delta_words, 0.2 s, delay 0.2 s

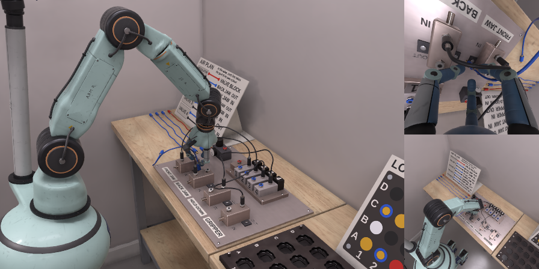R -21 687 1220, -14 94 30, -35 -33 88, 29, tips 0 -23 146, 20 11 147, -19 11 146. Camera 755, -1 44 90, 100 2 0

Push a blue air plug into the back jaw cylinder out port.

R left 3 down 4 away 5 tipaway 2 ccw 11 tipleft 1 open 1t500500500i500500499m500500500
